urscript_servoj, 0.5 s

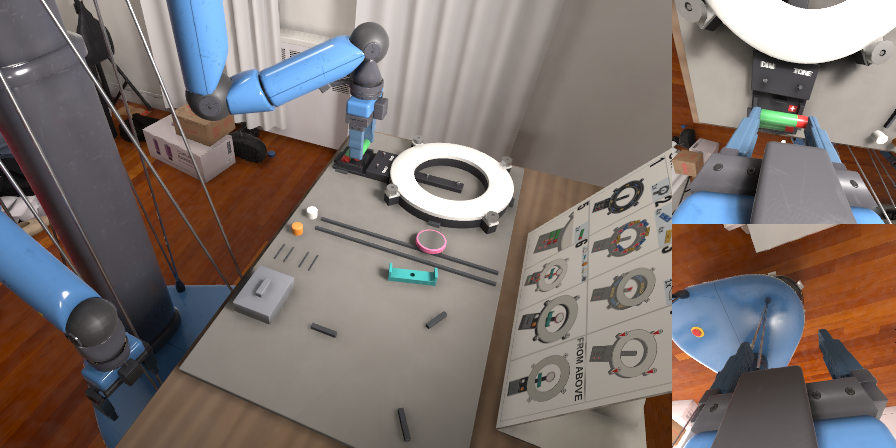R joints -2 -34 86 0 -52 2, 136 -214 554, 0 0 -100, 0 -100 0, 94. L joints 35 -8 122 1 -114 -29, 321 381 829, 1 -1 -100, 10 -100 1, 64. Torso joints 659. Base. Camera 658 -408 1393, -32 65 -69, 88 47 3
servoj([-0.0329, -0.5918, 1.5003, 0.0003, -0.9085, 0.0328]) # right
rq_move(0) # right
servoj([0.6112, -0.1404, 2.1264, 0.0124, -1.9826, -0.5107]) # left
rq_move(82) # left
set_torso([0.659])
set_base([0.000, 0.000, 0.0000])

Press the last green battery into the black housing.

servoj([-0.0366, -0.5915, 1.5003, -0.0004, -0.9091, 0.0369]) # right
servoj([0.6246, -0.1291, 2.0828, -0.0018, -1.9563, -0.5386]) # left
rq_move(109) # left
set_base([0.000, 0.000, 0.0001])
